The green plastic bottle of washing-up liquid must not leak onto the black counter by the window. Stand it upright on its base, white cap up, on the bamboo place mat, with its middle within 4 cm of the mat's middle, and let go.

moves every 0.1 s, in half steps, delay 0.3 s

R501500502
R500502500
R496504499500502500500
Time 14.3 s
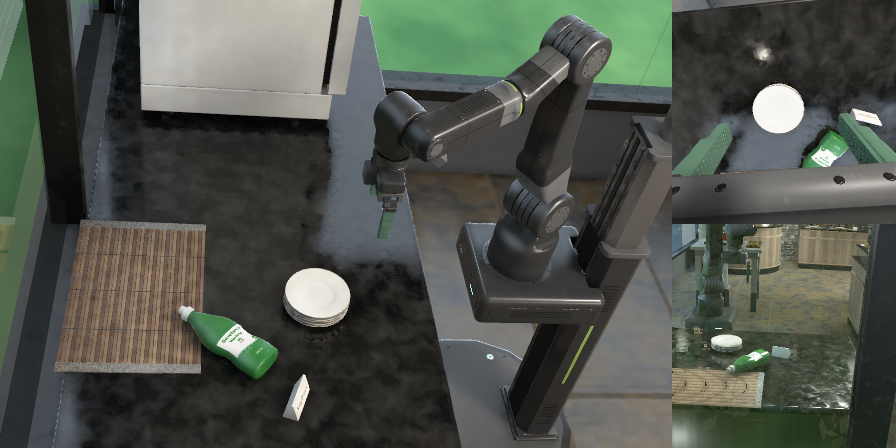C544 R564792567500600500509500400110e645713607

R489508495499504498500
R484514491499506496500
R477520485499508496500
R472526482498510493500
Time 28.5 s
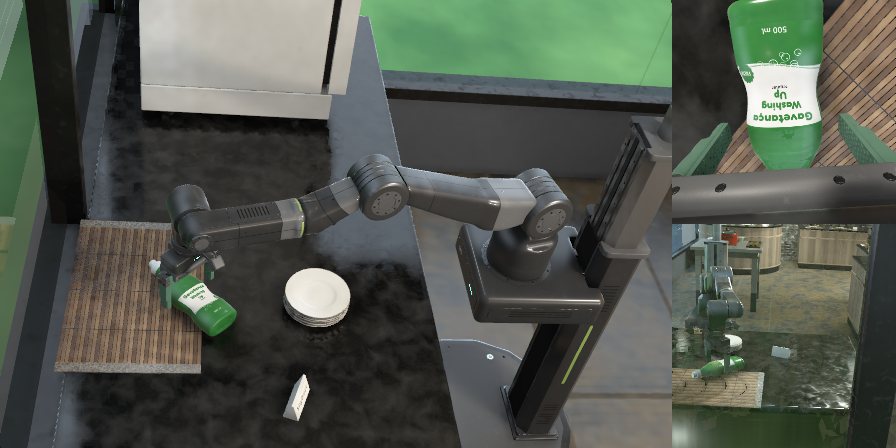C544 R474859565501600499435500424110e564788582

R504514499499502498500
R504510501
hold
hold
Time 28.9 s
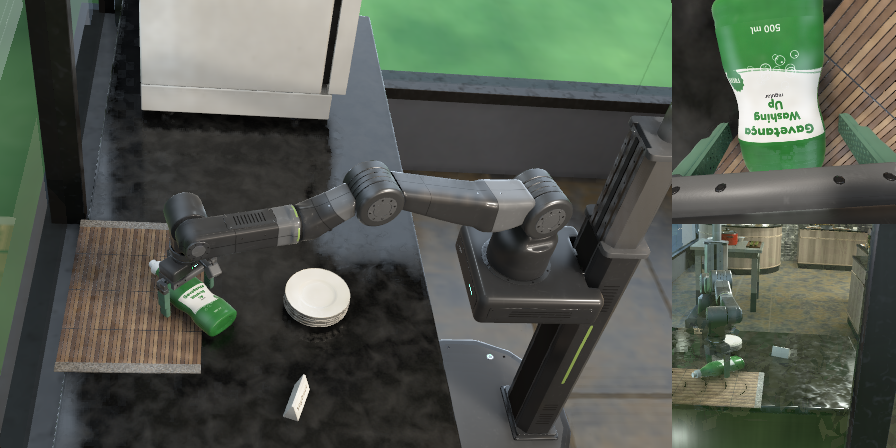C544 R474864564503600497434500425110e563792582

R501500502500500500460
R501500502500500500460
R503500503500500500460
R503500503500500500460
R504500501500500500460
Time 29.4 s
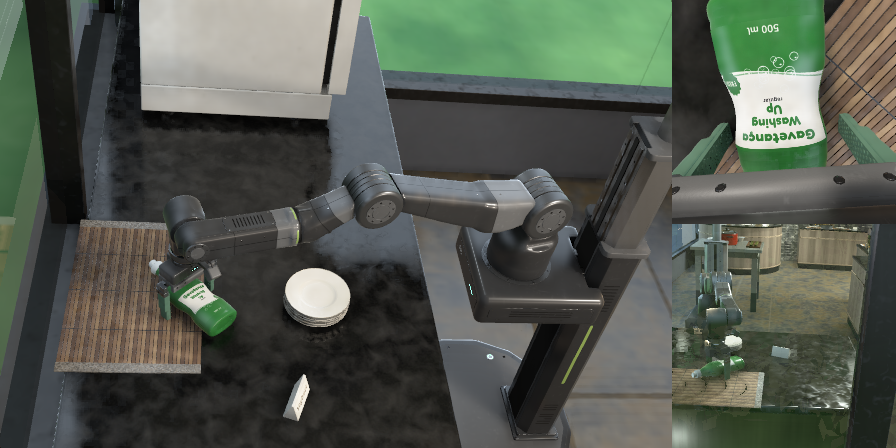C544 R474866564504600496434500425109e562794582

R504500501500500500490
R504500501500500500490
R504500501500500500490
hold
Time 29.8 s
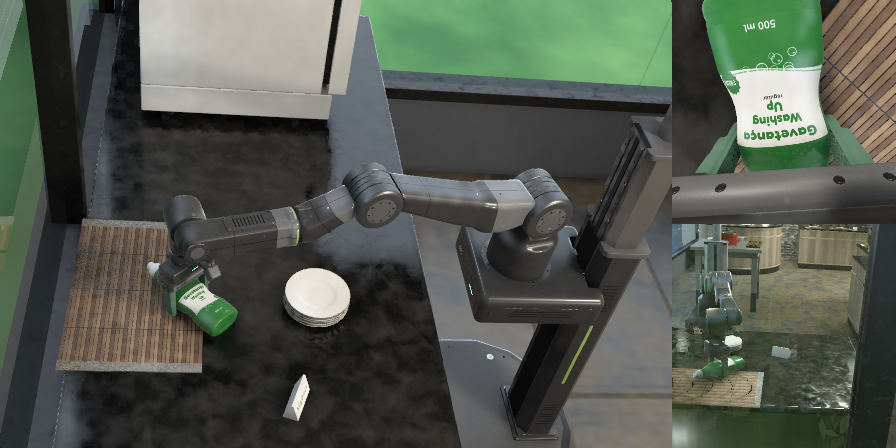C544 R474866564504600496434500425078e562793582

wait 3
R503498503502500501500
R502494501503500503500
R502488501507500506500
R502482499507500510500
R504476499509500513500
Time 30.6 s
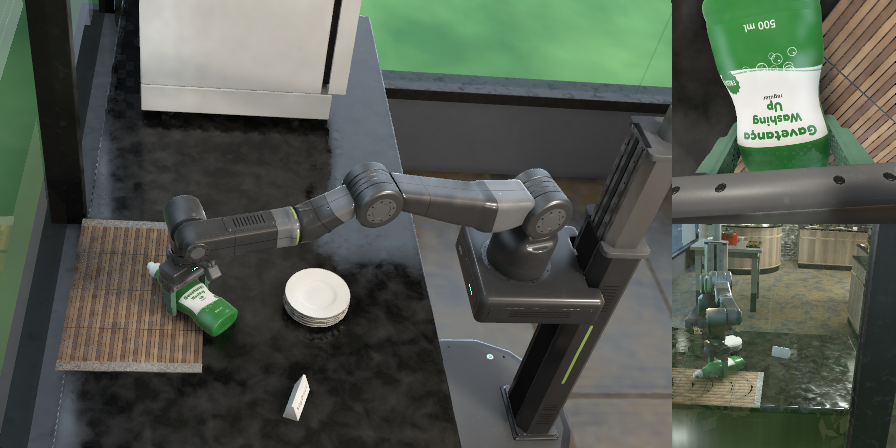C544 R474866564504600497434500425078e562793582

R504472499511500513500
R504472499513500514500
R504470499514500516500
R506470500514500516500
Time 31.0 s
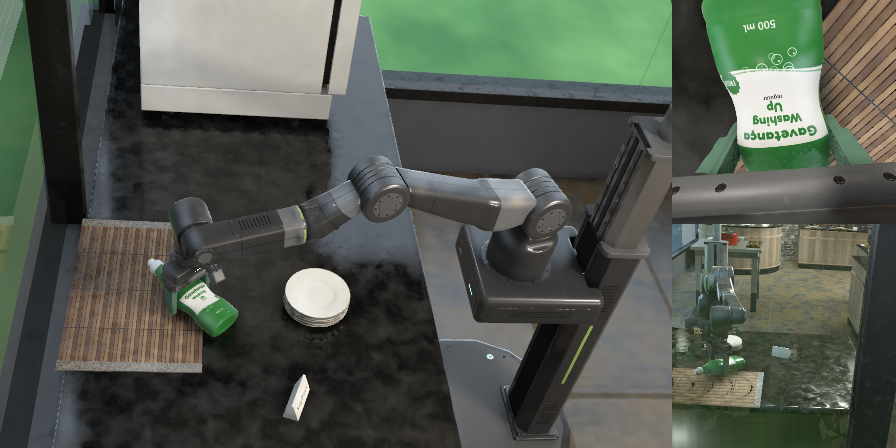C544 R474864564499600501434500425078e565786581

R506472500512500516500
R506476500513500514500
R507476498513500512500
R507478498511500512500
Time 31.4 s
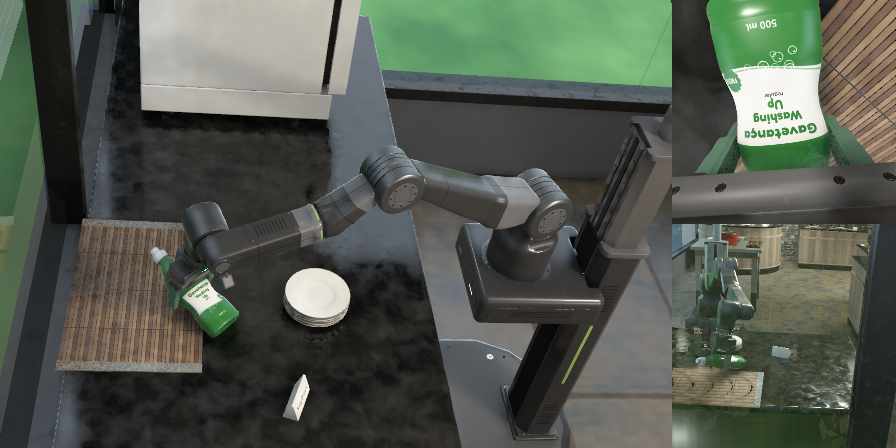C544 R475858563486598513434500425078e570777578

R507482498507500510500
R506486500504500507500
R504488501503500505500
hold
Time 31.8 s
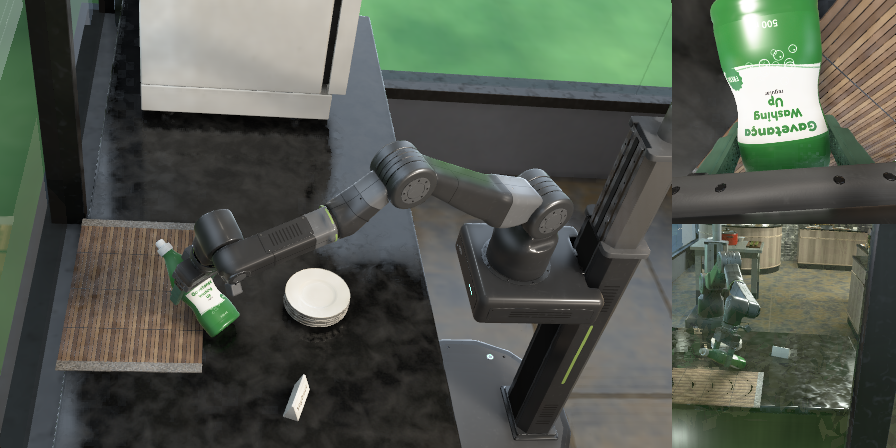C544 R476854563476595522434501425078e574771575

hold
hold
R504494501502500501500
R504492501501500502500
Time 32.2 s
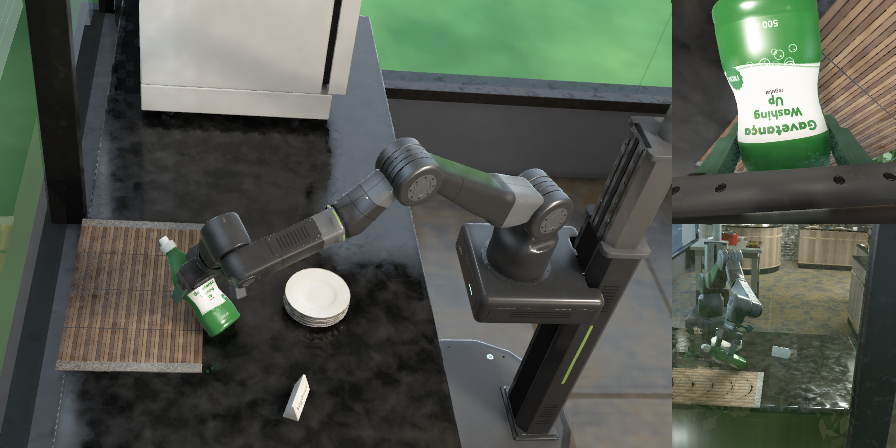C544 R476852562472593525434500425078e576769574

R504492499503500505500
R504490499505500505500
R507488498506500508500
R509484496507500510500
R512484495509500511500
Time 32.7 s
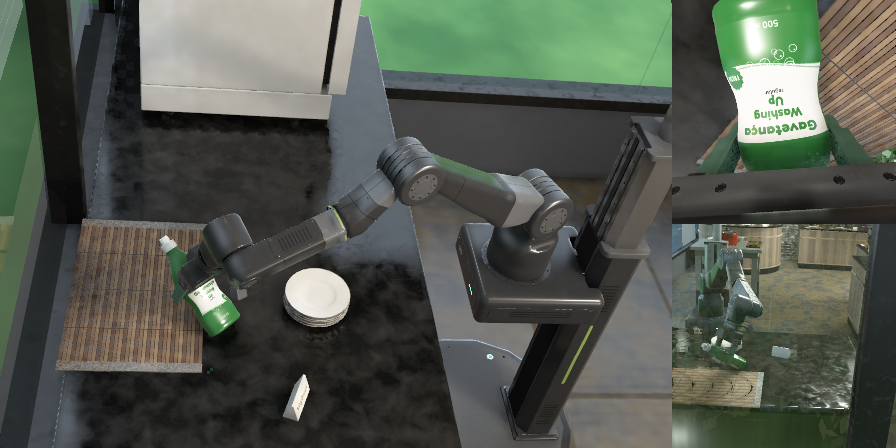C544 R476852562470592526434500425078e577768574

R511484497511500512500
R510484494511500513500
R512482493512500516500
R512482493512500516500
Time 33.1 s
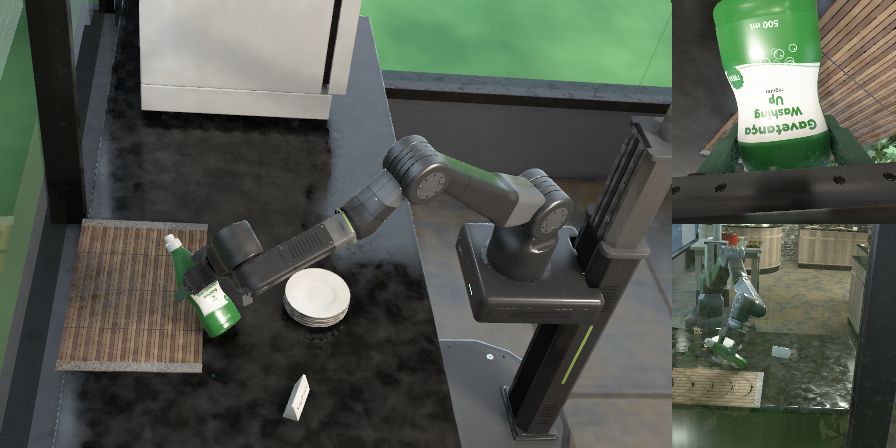C544 R478850561464588531434500425078e579766572

R512482493514500516500
R513482491514500516500
R515482492514500516500
R517482492513500518500
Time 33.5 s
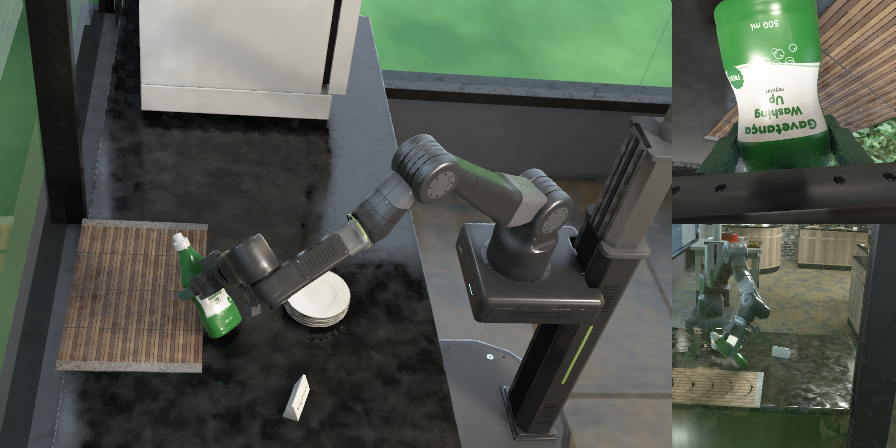C544 R480847559455580539434499425078e583763570

R517484490515500519500
R517486490516500517500
R517486490514500516500
R517486490513500518500
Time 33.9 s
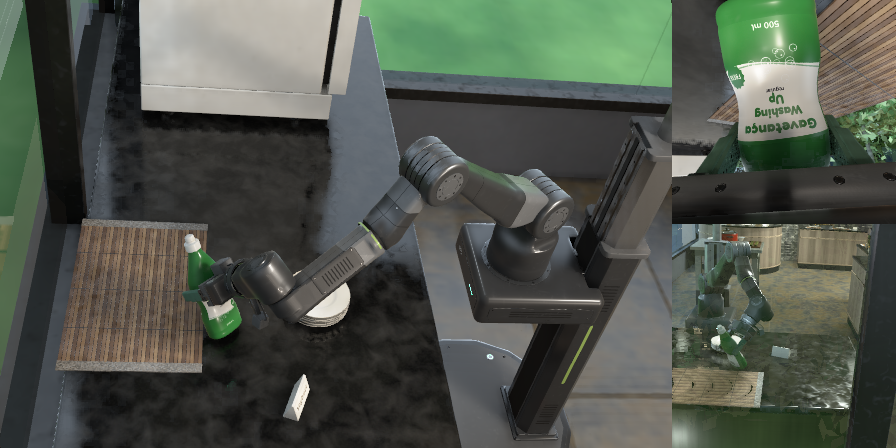C544 R482844557445568548434498425078e586761567

R517486490513500518500
R516486488514500516500
R515486490513500514500
R515488492511500513500
